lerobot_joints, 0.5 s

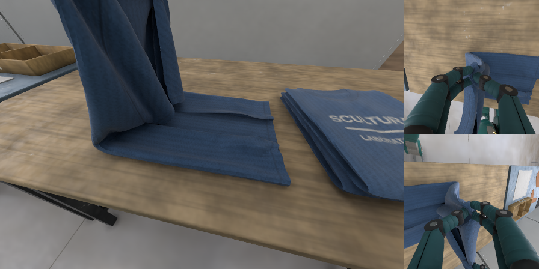R joints 90 10 -50 95 83 -82 -2, 306 225 261, -9 52 -85, -16 83 53, 0, tips 0 -11 144, 12 5 146, -12 4 146. L joints 96 62 -70 89 -89 103 -32, 509 265 261, 6 19 -98, 19 -96 -18, 0, tips 0 10 144, 12 -5 147, -12 -4 146. Torso joints 487. Base. Head 22 45. Camera 183 30 226, 66 27 -71, 37 -93 0
{"right_j1.pos": 89.9, "right_j2.pos": 10.1, "right_j3.pos": -49.8, "right_j4.pos": 95.1, "right_j5.pos": 83.3, "right_j6.pos": -82.2, "right_j7.pos": -2.0, "right_grip.pos": 0, "right_thumb_x.pos": 0.0, "right_thumb_y.pos": -11.0, "right_thumb_z.pos": 143.7, "right_index_x.pos": 11.5, "right_index_y.pos": 5.1, "right_index_z.pos": 146.0, "right_middle_x.pos": -11.5, "right_middle_y.pos": 4.1, "right_middle_z.pos": 146.4, "left_j1.pos": 96.5, "left_j2.pos": 62.1, "left_j3.pos": -70.3, "left_j4.pos": 89.4, "left_j5.pos": -88.8, "left_j6.pos": 102.9, "left_j7.pos": -31.8, "left_grip.pos": 0, "left_thumb_x.pos": 0.0, "left_thumb_y.pos": 10.5, "left_thumb_z.pos": 144.4, "left_index_x.pos": 11.5, "left_index_y.pos": -5.4, "left_index_z.pos": 146.8, "left_middle_x.pos": -11.5, "left_middle_y.pos": -3.7, "left_middle_z.pos": 146.4, "t1.pos": 486.8, "forward.pos": 0.0, "left.pos": 0.0, "turn_left.pos": 0.0, "pan.pos": 22.0, "tilt.pos": 45.0}

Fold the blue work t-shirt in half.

{"right_j1.pos": 78.7, "right_j2.pos": 19.0, "right_j3.pos": -54.2, "right_j4.pos": 104.8, "right_j5.pos": 80.2, "right_j6.pos": -78.7, "right_j7.pos": -5.8, "right_grip.pos": 0, "right_thumb_x.pos": 0.0, "right_thumb_y.pos": 6.8, "right_thumb_z.pos": 134.9, "right_index_x.pos": 11.5, "right_index_y.pos": -10.4, "right_index_z.pos": 137.9, "right_middle_x.pos": -11.5, "right_middle_y.pos": -12.4, "right_middle_z.pos": 138.2, "left_j1.pos": 92.6, "left_j2.pos": 51.0, "left_j3.pos": -73.5, "left_j4.pos": 84.6, "left_j5.pos": -92.2, "left_j6.pos": 99.0, "left_j7.pos": -27.1, "left_grip.pos": 0, "left_thumb_x.pos": 0.0, "left_thumb_y.pos": -8.9, "left_thumb_z.pos": 134.3, "left_index_x.pos": 11.5, "left_index_y.pos": 11.9, "left_index_z.pos": 138.0, "left_middle_x.pos": -11.5, "left_middle_y.pos": 12.5, "left_middle_z.pos": 137.8, "t1.pos": 487.2, "forward.pos": 0.0, "left.pos": -0.1, "turn_left.pos": 0.0, "pan.pos": 22.1, "tilt.pos": 45.0}
